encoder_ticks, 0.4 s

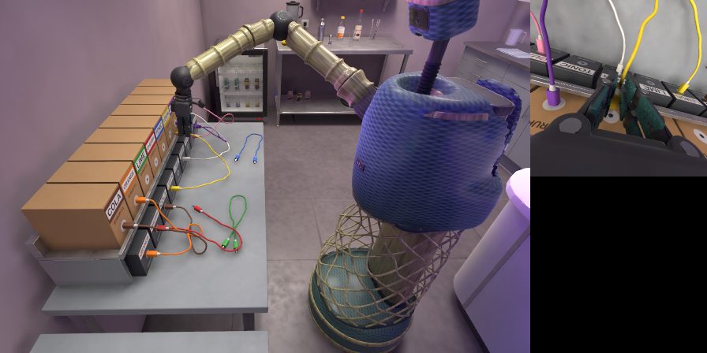R joints 131 40 38 89 -62 -65 39, 845 -349 1042, 12 -2 -99, 14 99 0, 15. Torso joints 616. Base. Camera 673 779 1637, -12 -78 -61, -99 15 1
3537,2505,2479,3060,1340,1303,2487,15,616,0,0,2048

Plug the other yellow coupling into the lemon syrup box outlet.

3531,2499,2481,3048,1342,1310,2483,0,616,0,0,2048
